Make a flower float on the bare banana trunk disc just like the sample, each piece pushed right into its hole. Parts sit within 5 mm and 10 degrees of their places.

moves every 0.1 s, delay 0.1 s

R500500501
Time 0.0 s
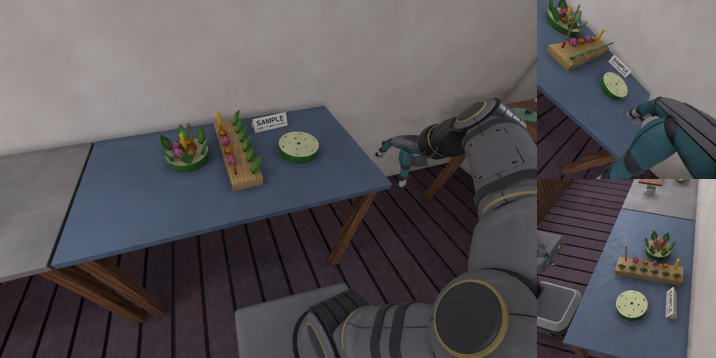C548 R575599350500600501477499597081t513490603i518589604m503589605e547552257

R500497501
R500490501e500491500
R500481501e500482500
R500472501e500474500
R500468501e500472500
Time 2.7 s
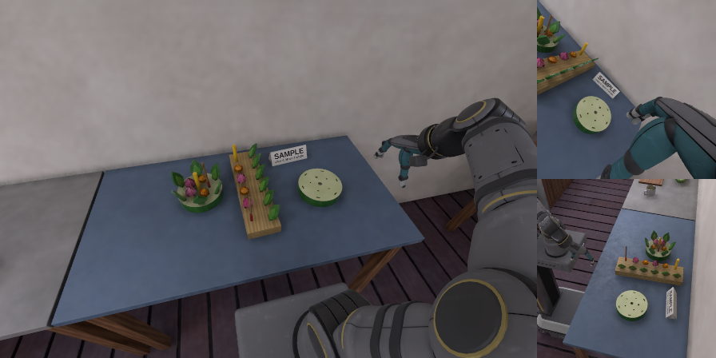C547 R572598355500600501477499597081t513490603i518589604m503589605e543550265

B550500508
B539499506
B528500504
B515500503
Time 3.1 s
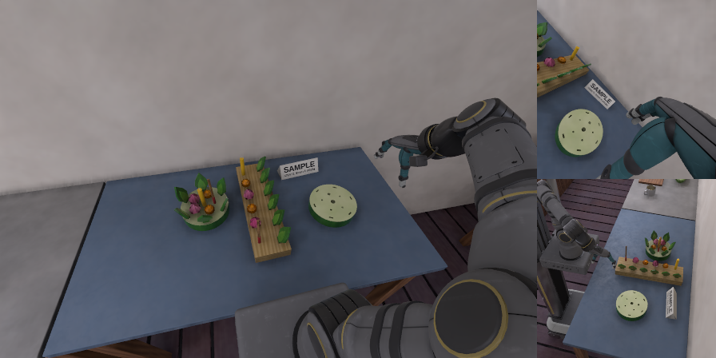C547 R568595352500600500476500597081t513490603i518589604m503589605e540547260

hold
hold
hold
hold
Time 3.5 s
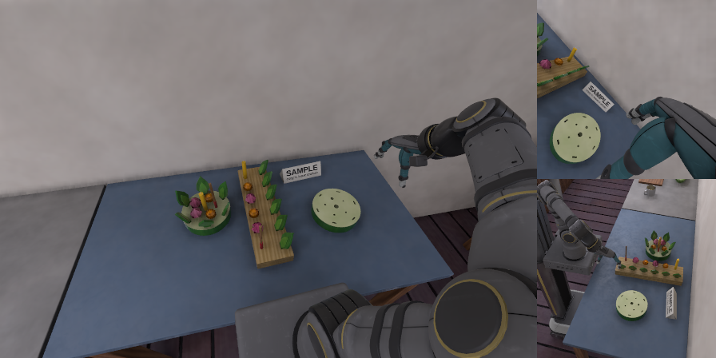C547 R572596350500600501477499597081t513490603i518589604m503589605e543549258

hold
R495503504500499500500t500505501i500495501m500494500
R488508507500497499500t500511501i500489501m500489500
R475517515500493498500t500511501i500488501m500488500
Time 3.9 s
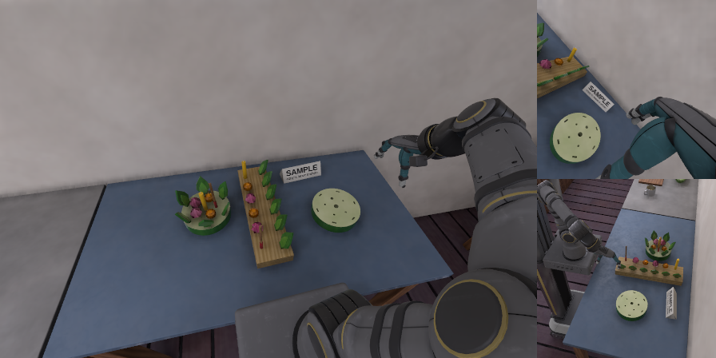C547 R571597351500600501477499597081t513492604i518586605m503586605e543549258

R464525521501490498500t500512500i500489500m500488500
R453532526501488497500t500508500i500494500m500493500
R447537527501486497500t500508500i500496500m500497500
R443537529501485497500t500502500i500499500m500498500
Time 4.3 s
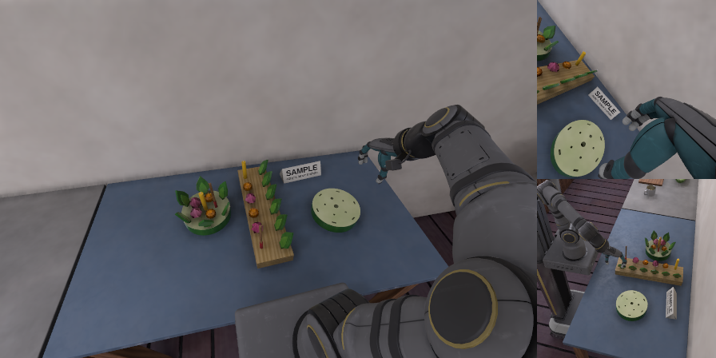C547 R559605358503600502466499594055t513506605i518573606m503573605e542548263

R443537530502485497500t500502500m500499500
R443536532502485497500t501513499i500492500m500495500
R442536532502485497500t500501500i500499500m500498500
R441535532502485497500t500504500i500497500m500497500
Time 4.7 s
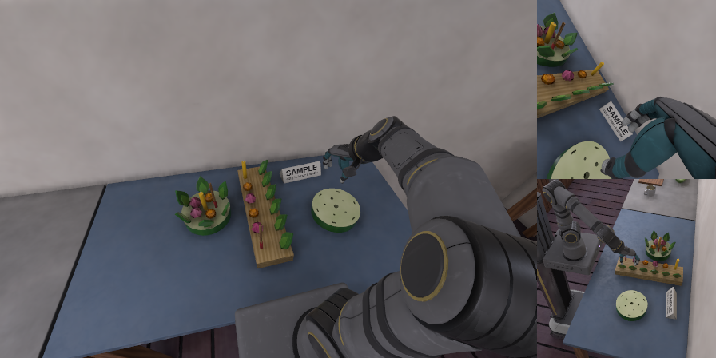C547 R541617368506600504450500587044t513513604i518569606m503571605e536546275

R441534531503485497500t499495500i500501500m500499500
R441534531503485497500
R441535530503485498500t500497500
R442537531503485498500
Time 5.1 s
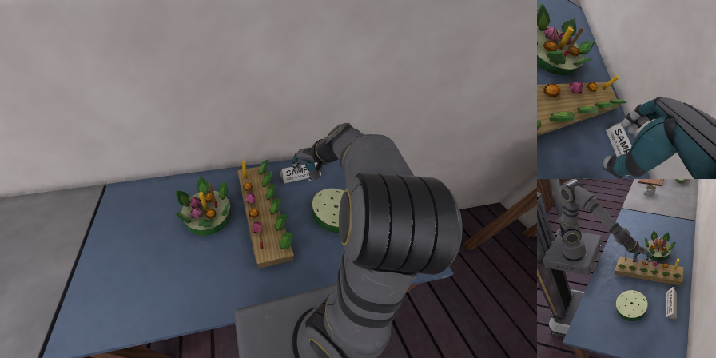C547 R522629378509599507436500577047t512510604i518569606m504569605e523549289

R444538531503485498500
R446538530503485498500
R447537529504485498500
R447537528504485499500
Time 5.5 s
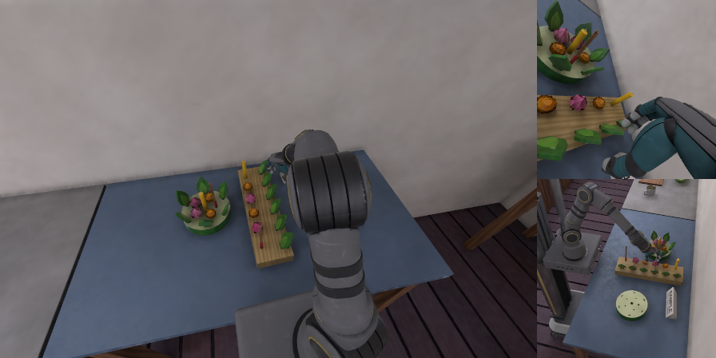C547 R503641388511599511424501565047t513510605i518569606m504569605e513556302

R447538528504485499500
R449538529503486499500e476538534
R453537528503487499500e478540532
R464531522503490500500e484534525
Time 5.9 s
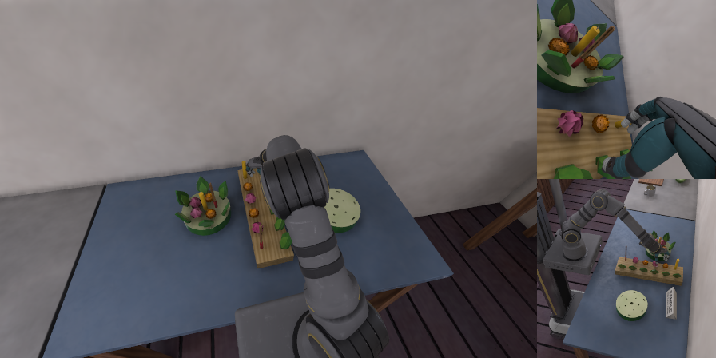C547 R487653397511598516415501552047t513509605i518569606m504569605e505568313

R476523515502493500500
R488513508
hold
hold
